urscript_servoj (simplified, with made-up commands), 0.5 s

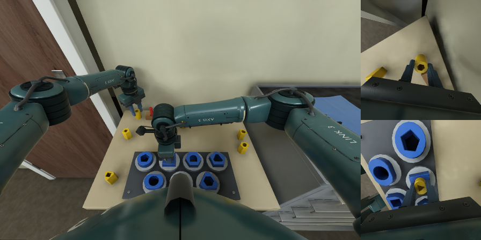R joints 79 8 -97 98 -102 83 0, 366 43 52, 0 -1 -100, 100 1 0, 25. L joints 84 18 -104 38 -81 76 70, 629 225 45, 0 0 -100, 77 -64 0, 32. Torso joints 387. Base. Head 0 46. Camera 109 0 516, 70 0 -72, 0 -100 0
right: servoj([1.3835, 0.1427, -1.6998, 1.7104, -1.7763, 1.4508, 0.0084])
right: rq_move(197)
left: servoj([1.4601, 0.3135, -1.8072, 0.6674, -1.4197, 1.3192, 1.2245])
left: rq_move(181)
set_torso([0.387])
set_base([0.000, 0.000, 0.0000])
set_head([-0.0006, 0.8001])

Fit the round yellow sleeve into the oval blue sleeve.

right: servoj([1.3820, 0.1426, -1.7017, 1.7094, -1.7782, 1.4484, 0.0082])
right: rq_move(169)
left: servoj([1.4627, 0.3190, -1.8076, 0.6782, -1.4215, 1.3174, 1.2299])
left: rq_move(255)
